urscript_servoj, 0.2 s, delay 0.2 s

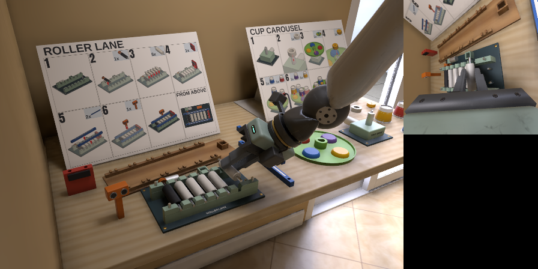R joints 33 46 31 123 -59 -19 -123, 569 68 61, 52 50 -69, 0 -81 -59, 18. Torso joints 535. Base. Camera 106 378 425, 78 -41 -47, -46 -89 1
servoj([0.5710, 0.7986, 0.5436, 2.1405, -1.0343, -0.3367, -2.1454])
rq_move(212)
set_torso([0.535])
set_base([0.000, 0.000, 0.0000])

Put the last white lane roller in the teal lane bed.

servoj([0.5549, 0.8133, 0.5218, 2.1382, -1.0177, -0.3566, -2.1671])
rq_move(233)
